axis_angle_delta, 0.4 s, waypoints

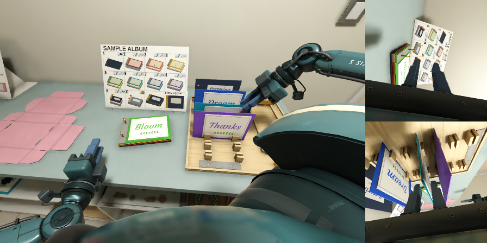R 307 -482 159, 39 42 -82, -76 65 -2, 21. L 472 5 114, 88 -46 -9, 6 -10 99, 26. Base. Head -36 44. Camera 96 -48 486, 58 -42 -70, -59 -81 0

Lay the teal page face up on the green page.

right position: 0.1 0.1 -1.6; rotation: -0.87 -0.12 0.49 0.2
left position: 0.0 0.0 0.0
base: 0.0 0.0 0.0
